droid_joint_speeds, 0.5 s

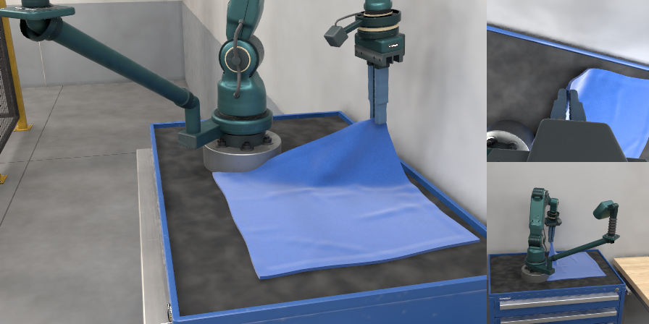R joints -22 5 116 5 53 -35, 233 69 117, 7 11 -99, 80 -59 -1, 4. Camera 505 -760 391, -51 77 -39, 83 55 0

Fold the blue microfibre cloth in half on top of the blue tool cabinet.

[0.56, 0.79, -1.15, 0.03, 0.41, -0.54, 1.00]
